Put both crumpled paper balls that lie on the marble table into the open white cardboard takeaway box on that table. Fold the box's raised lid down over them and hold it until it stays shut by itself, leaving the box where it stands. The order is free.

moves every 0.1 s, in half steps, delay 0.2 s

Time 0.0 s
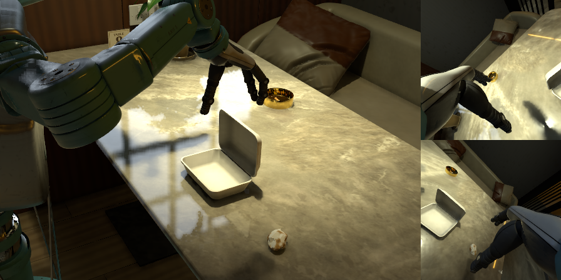C530 R515609479500600500586500551096t515488623i521606624m504606625e461573404 L490610584500600500413500450096t515512623i521394624m504394625e416581619

hold
R502504500t500506501i500494501m500494500 L494504501500504500500t500494501i500506501m500506500
R506510499500502500500t500511501i500489501m500488500 L484512502500508500500t500489501i500511501m500512500
R513520495500506500500t500511501i500488501m500488500 L465526509500518500500t500489501i500512501m500512500
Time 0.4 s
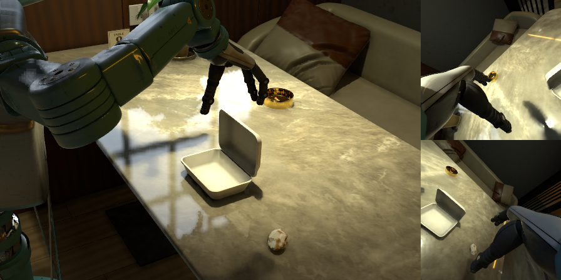C530 R515609479501600500586500551096t515488623i521605624m504606625e461573404 L490610584500600500413500450096t515512623i521395624m504394625e416581619

R519530494500508500500t500504500i500495500m500499500 L444540515500528500500t500487500i500512500m500512500
R525542494500512500500t500512501i500493501m500497500 L432546517500534500500t500495500i500502500m500501500
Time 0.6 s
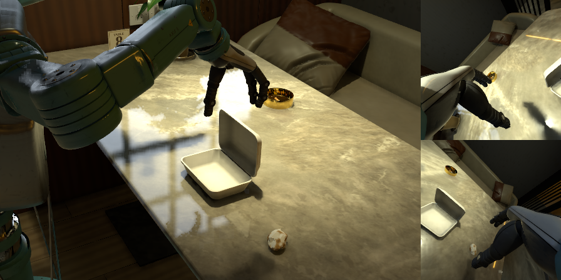C530 R516610479500600500587500550086t515496624i521597626m504598625e461573404 L488612584500600500411500454087t515504624i521403626m504402625e415582621

R529554491500514498500t500503500i500498500m500497500 L428546517498536500500t500482500i500511500m500506500
R531562487500516498500t500503500i500497500 L426550517498536500500t500497500i500503500
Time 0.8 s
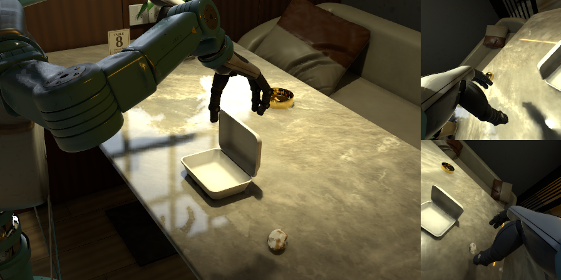C530 R518614479500600500588500547081t515499624i521594626m504596625e462574404 L481617586500600500407500464073t515497624i521410626m504408625e409586626

R533560487500516498500t500500499i500501500m500499500 L422552518500536500500t500488500i500507500
R533558489500518498500t500515500i500491500m500495500 L424552519500538500500t500505500i500498500
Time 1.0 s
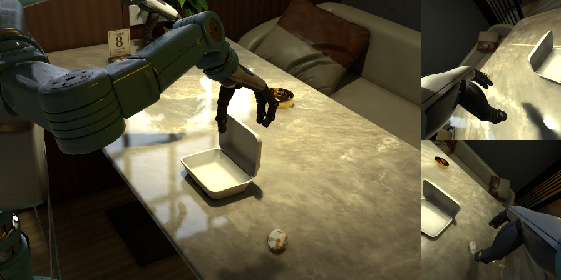C530 R521620477501600500591499542073t515504625i521590626m504593625e463576404 L473622588501600500403501477064t515491625i521413626m504409625e402590632

R533558489500518498500t499500500i500500499m500498500 L426552519498538500500
R533560489500518498500t500507500i500495500m500496500 L430550519498536502500
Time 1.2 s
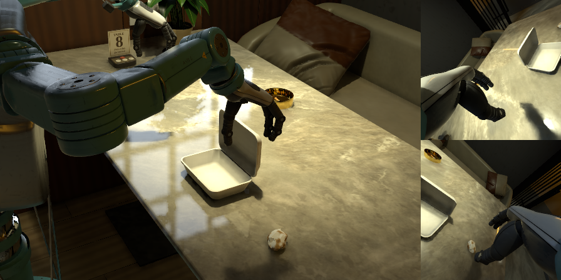C530 R524625476501600500593499537073t515503625i521590626m504593625e464577405 L467626589501600500401501487061t515489625i521415626m504412625e392595638

R531560491500518498500t500492500i500504500m500501500 L430548517500536502500e406510519
R531560491500518498500m500501500 L432548515500538500500
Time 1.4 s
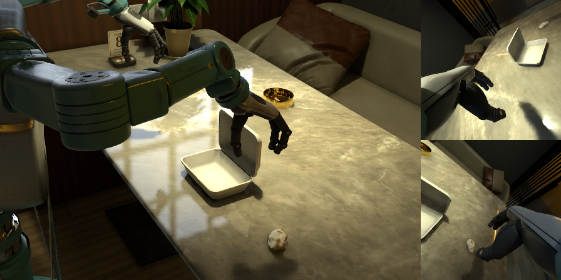C530 R529633475501600500596499529064t515510625i521587626m504590625e466576406 L457633591502600499400502505064t515492625i521413626m504413625e381598641

R531562489500520498500m500501500 L434548516500538500500
R531564489500518500500 L440548514500536500500
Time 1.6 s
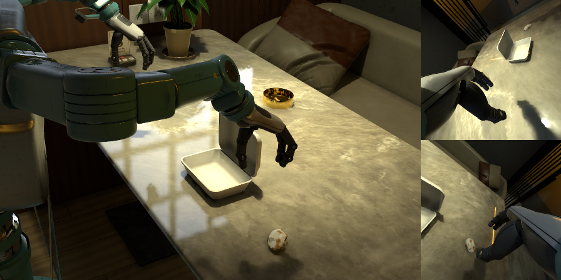C530 R531638474502600500597498524063t515510625i521587626m504589625e468575408 L451637593501600499401501515065t515493625i521413626m504413625e371600644

R529566493500514500500 L444548513498536500500
R527566493500512498500 L442556514498536500500
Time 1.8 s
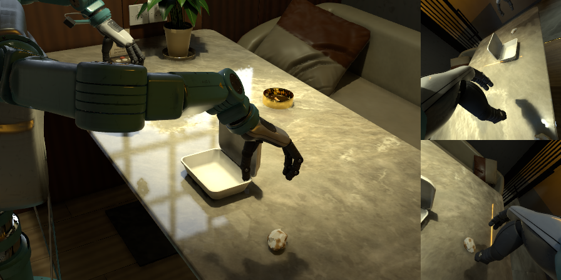C530 R535646473502600500599498515071t515504625i521589626m504590625e471574411 L443643595502600499405502532065t515493625i521413626m504413625e361601644

R523564492500512498500 L436566518500534500500
R519560494500512498500 L434574516500534500500
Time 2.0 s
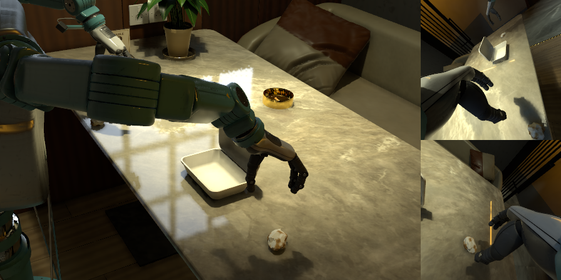C530 R538654472502600500599498511071t515503625i521589626m504590625e475574415 L437648596502600498411502545065t515493625i521413626m504413625e353601644

R513552495500510498500 L440578514500534500500
R509540495500508498500 L457568512500528500500
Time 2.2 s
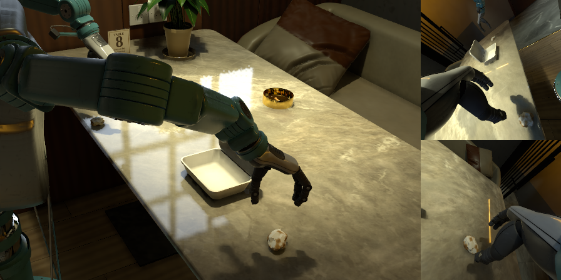C530 R540659472502600500600498507071t515503625i521589626m504590625e478575418 L431654597502600498415502553065t515493625i521413626m504413625e346601643

R504524496 L473548507500520500500
R500512498500502500500 L488526503502512500500
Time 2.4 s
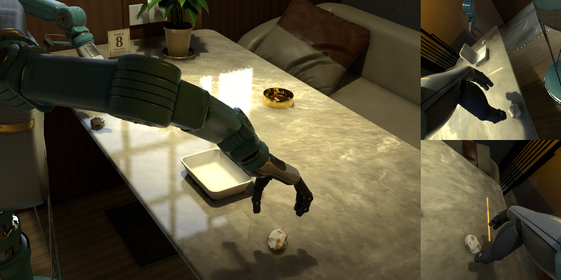C530 R542666471503600499600497503071t515503625i521589626m504590625e481577421 L423664599502600498424503565065t515493625i521413626m504413625e341601641

L496510502
hold
